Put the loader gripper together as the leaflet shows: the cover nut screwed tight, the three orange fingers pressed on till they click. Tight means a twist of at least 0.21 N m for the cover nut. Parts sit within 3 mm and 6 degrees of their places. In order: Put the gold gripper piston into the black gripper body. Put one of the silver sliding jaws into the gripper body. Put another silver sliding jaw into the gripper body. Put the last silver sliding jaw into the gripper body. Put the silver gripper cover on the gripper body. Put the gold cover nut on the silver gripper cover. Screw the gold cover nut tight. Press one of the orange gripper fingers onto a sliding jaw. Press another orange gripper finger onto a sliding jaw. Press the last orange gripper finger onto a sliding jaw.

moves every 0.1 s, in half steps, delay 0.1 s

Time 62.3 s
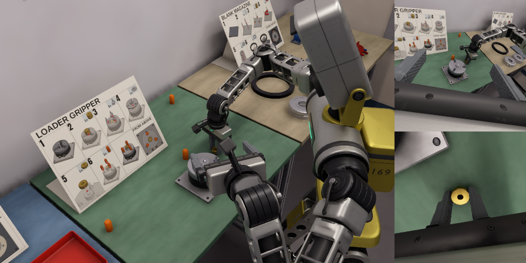C540 R517745513500600500434500576028e565674565 L512641403476530592596495527110e546691333

R499460494500492500500
R496454488500482500500
R495456482500470500500
R493458477500466500500
R493460472499466498500
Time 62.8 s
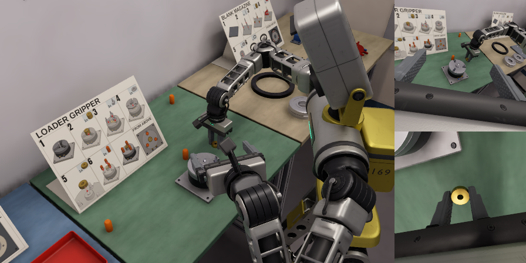C540 R517735510500600500422500563028e564671565 L512641403476530592596495527110e546691333

R491460469500466500500
R490460467500466500500
R490462462500466500500e469482478
R489466461500466500500e468480476
R490468458500466500500
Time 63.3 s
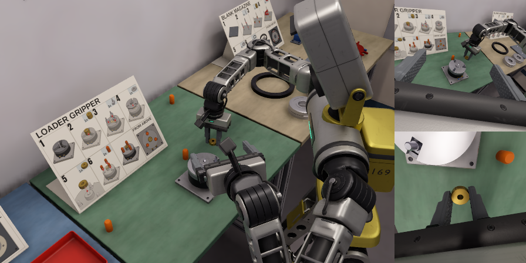C540 R514724501500600500406500534028e557666561 L512641403476530592596495527110e546691333

R490470458500466500500
R488472459500466500500
R488476459500466500500
R488480459500466500500
R488482459500466500500
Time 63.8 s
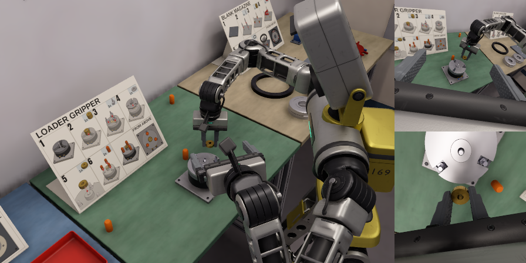C540 R510716490500600500400500502028e548663553 L512641403476530592596495527110e546691333

R490486462500466500500
R491492464500466500500
R491496469500466500500
R492500471500468500500
R494508474498474501500
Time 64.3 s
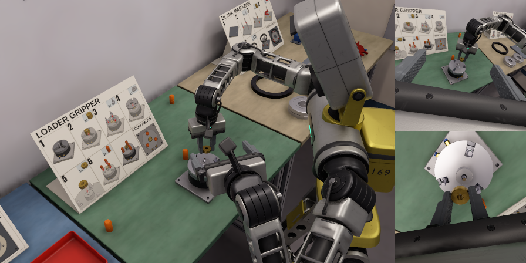C540 R507714480500600500405500470028e541662545 L512641403476530592596495527110e546691333

R494514479498482501500
R495512487500490500500
hold
hold
hold
R500504500
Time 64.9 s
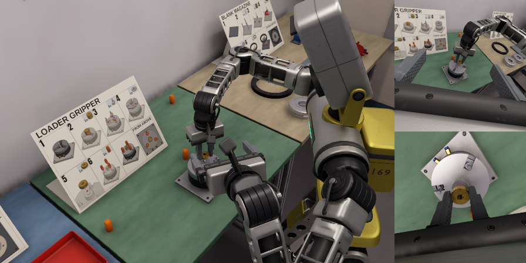C540 R506716476500600500409500458028e538663541 L512641403476530592596495527110e546691333

R500508500
R502510499
R502510499
R500512500
R500510500500508500500
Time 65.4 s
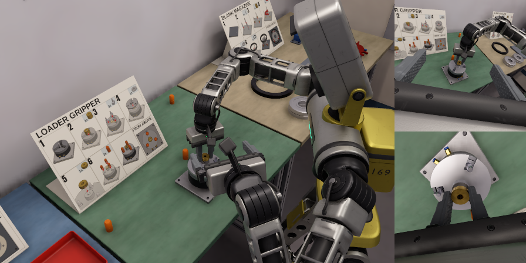C540 R506718476500600500409500459028e538664541 L512641403476530592596495527110e546691333

R500504500500546500500
R500502500500586500500e498496501
R500502500500602500500
R500502500500604500500
R500502500500606500500
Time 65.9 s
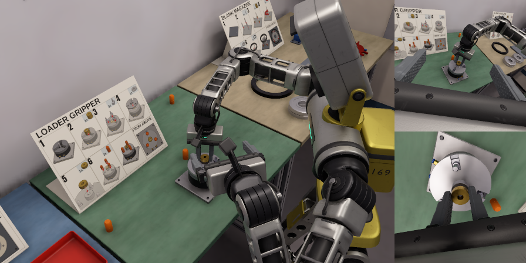C540 R506719476500600500402500521028e538664541 L512641403476530592596495527110e546691333

R502502499500606500500
R502502499500606500500
R502502499500606500500
R502502499500606500500e499496503
R502502499500606500500
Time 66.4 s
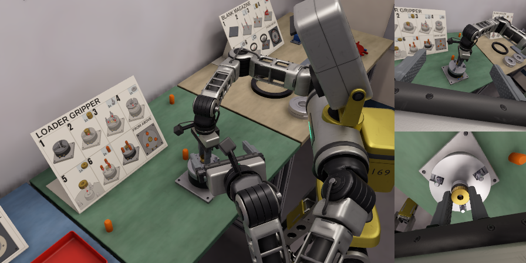C540 R506719476500600500466500594028e538665541 L512641403476530592596495527110e546691333

R502502499498606501500
R502502499498606501500
R502502499500606500500
R502502499499606498500
R502502499497606499500
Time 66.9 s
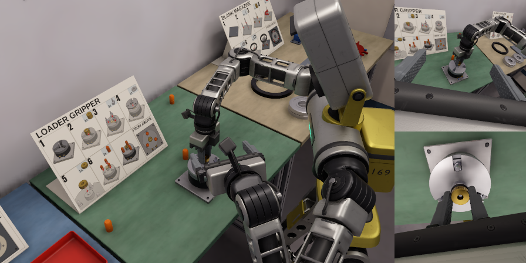C540 R506719476500600500561500579028e538664541 L512641403476530592596495527110e546691333

R501502497498606501500e500496500
R501502497498606501500
R501502497498598501500
R501502497498562501500
hold
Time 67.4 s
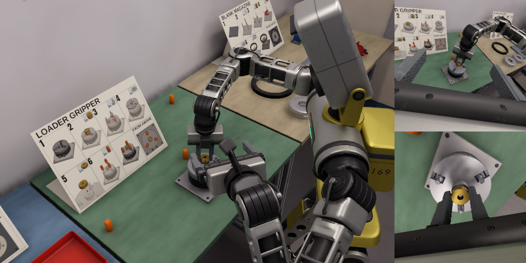C540 R506719476500600500600500497028e538664541 L512641403476530592596495527110e547691333

hold
hold
R501502497498500501511
hold
hold
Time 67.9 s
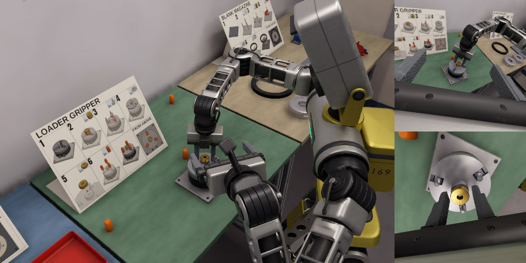C540 R506720476500600500600500492039e538664541 L512641403476530592596495527110e547691333

hold
R500500500500474500500
R500500500500432500500
R500500500500404500500
R498500501500396500500
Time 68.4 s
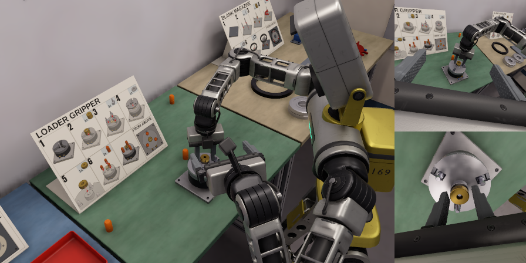C540 R507720476500600500597500526039e538665541 L512641403476530592596495527110e546691333

R498500501500394500500
R500500500500394500500
R502500499501394502500
R500500500501394502500
R500500500500394500500e497492499
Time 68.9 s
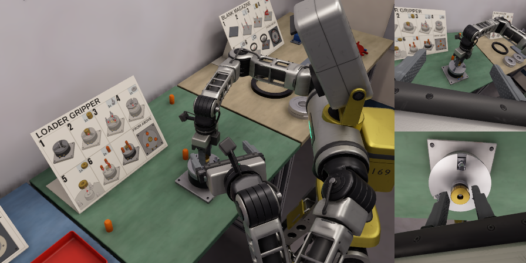C540 R506720476500600500530500595039e538665541 L512641403476530592596495527110e547691333

R500498500500394500500
R500498500500394500500
R500500500500394500500
R500502500500394500500
R500500500500394500500
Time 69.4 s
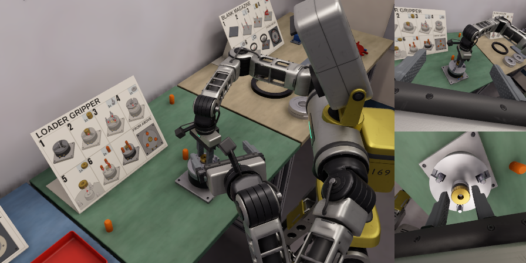C540 R506720476500600500435500576039e538664541 L512641403476530592596495527110e546691333

R500500500500394500500
R500500500501394502500
R500500500501394502500
R500498500502394499500
R500500500502394499500
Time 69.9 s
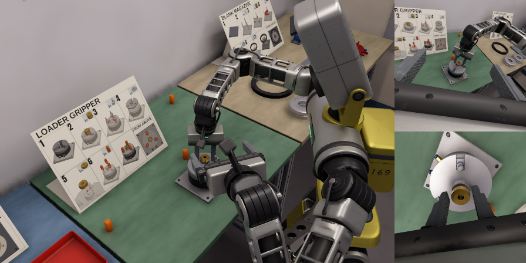C540 R506720476500600500401500485039e538665541 L512641403476530592596495527110e546691333

R500500500500394500500e498494501
R500500500500394500500
R500498500500394500500
R500500500500394500500
R500500500500396500500
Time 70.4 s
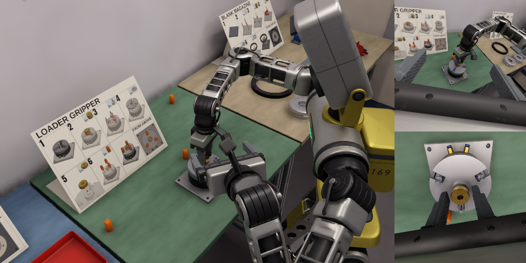C540 R506719476500600500460500408039e538664541 L512641403476530592596495527110e546691333

R500500500502394499500
R500500500502394499500
R500500500500394500500
R500500500500394500500
R500500500500418500500
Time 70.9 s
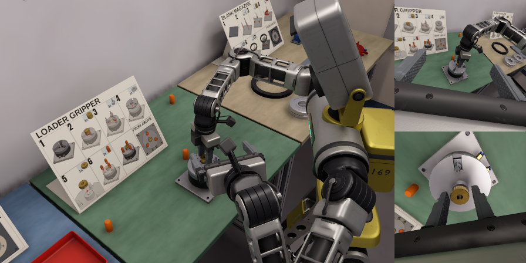C540 R506719476500600500564500423039e538665541 L512641403476530592596495527110e546691333

R500500500500462500500
hold
hold
R500500500500500500461
Re497492499
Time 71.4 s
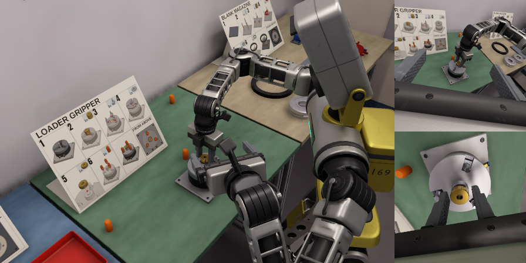C540 R507719476500600500576500435039e538665541 L512641403476530592596495527110e546691333

hold
hold
R502500499500524500500
R502500499500566500500
R502500499500596500500
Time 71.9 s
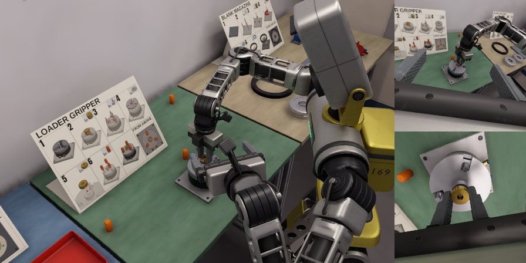C540 R506719476500600500566500425028e538664541 L512641403476530592596495527110e546691333

R502500499500606500500
R502500499500606500500
R500500500500606500500
R500500500498606501500
R500500500498606501500e498496501
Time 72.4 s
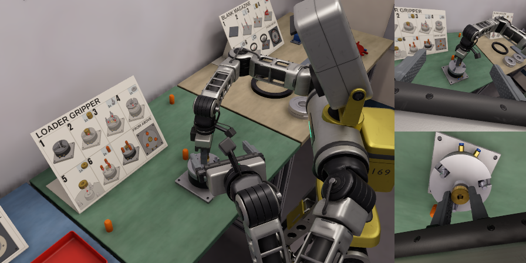C540 R506720476500600500473500404028e538664541 L512641403476530592596495527110e546691333

R502500499500606500500
R502500499498606501500
R502500499498606501500
R502500499500606500500
R502500499498606501500
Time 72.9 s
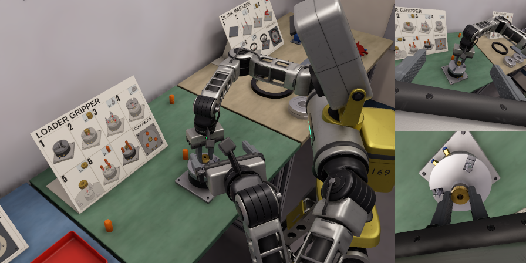C540 R506720476500600501404500471028e538664541 L512641403476530592596495527110e546691333

R502500499498606501500
R502500499498606501500e498494501
R502500499498604501500
R502500499500604500500
R502500499500606500500
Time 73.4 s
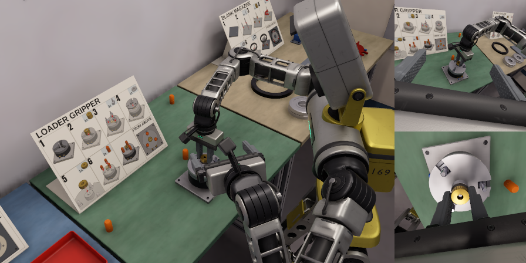C540 R506720476500600500424500565028e538664541 L512641403476530592596495527110e546691333

R502500499500606500500
R502500499500606500500
R502500499498606501500
R502500499500606500500
R502500499500606500500
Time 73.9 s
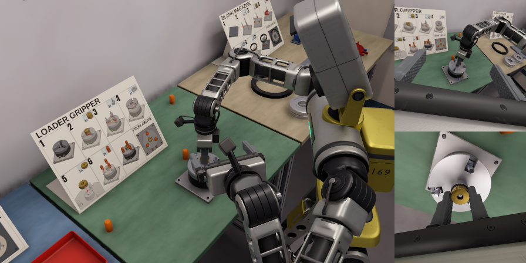C540 R506720476500600500515500599028e538665541 L512641403476530592596495527110e546691333

R502500499498606501500e498494501
R502500499500606500500
R502500499500606500500
R502500499498606501500
R502500499498606501500
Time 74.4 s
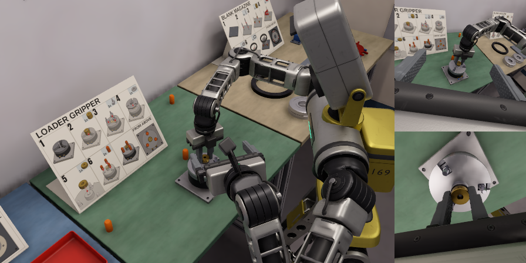C540 R506720476500600500595500530028e538664541 L512641403476530592596495527110e546691333

R501500497498582501500
R501500497498538501500
hold
hold
R501500497498500501511
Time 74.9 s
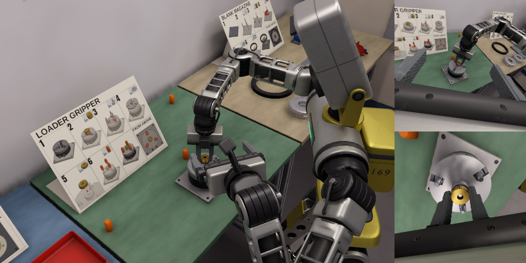C540 R506720476500600500600500493028e538665541 L512641403476530592596495527110e546691333

hold
R500500500
hold
R498500501500492500500
R500500500500454500500
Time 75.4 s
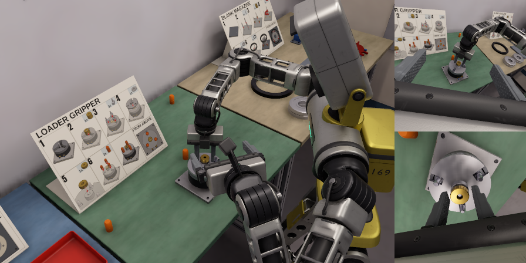C540 R506720476500600500600500494039e538665541 L512641403476530592596495527110e546691333

R500500500500414500500
R500500500500398500500
R500500500501396502500
R500500500501394502500
R500500500500394500500e497490499
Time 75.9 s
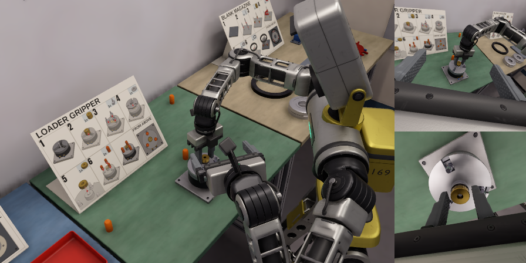C540 R506720476500600500572500570039e538665541 L512641403476530592596495527110e546691333

R500500500502394499500
R500498500500394500500
R500500500500394500500
R500500500500394500500
R500500500500394500500
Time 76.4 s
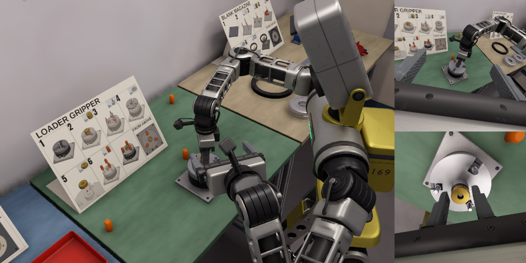C540 R506720476500600500479500598039e538664541 L512641403476530592596495527110e546691333

R500500500500394500500
R500500500500394500500
R500500500500394500500
R500500500501394502500
R500500500501394502500
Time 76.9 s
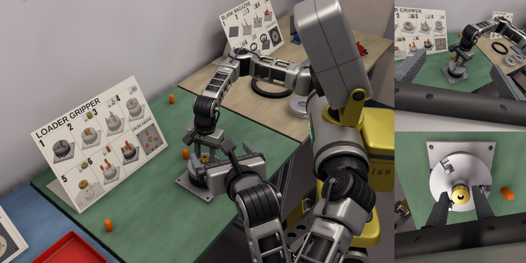C540 R506720476500600500406500534039e538665541 L512641403476530592596495527110e546691333

R500500500500394500500
R500500500500394500500
R500500500500394500500e498492501
R500500500502394499500
R500500500502394499500
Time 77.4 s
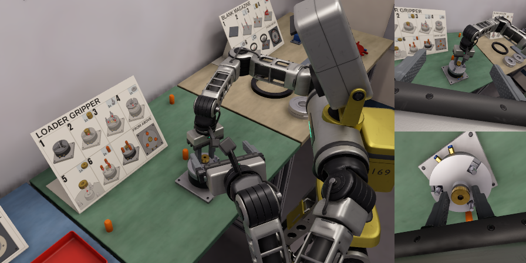C540 R506720476500600500421500438039e538664541 L512641403476530592596495527110e546691333

R500502500500394500500
R500500500500394500500
R500500500500394500500
R500500500500394500500
R500500500500396500500
